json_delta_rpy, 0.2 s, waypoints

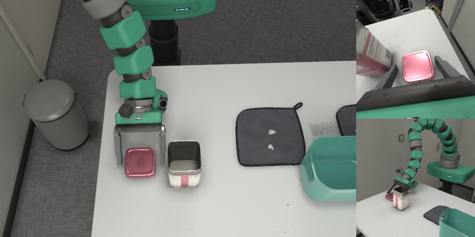R 645 -47 21, 78 0 -62, 0 -100 0, 96. Camera 974 48 777, -51 0 -86, 3 100 -1

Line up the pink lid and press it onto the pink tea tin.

{"arm": {"position": {"x": 0.1, "y": -0.9, "z": -0.4}, "grip": 0.51}}
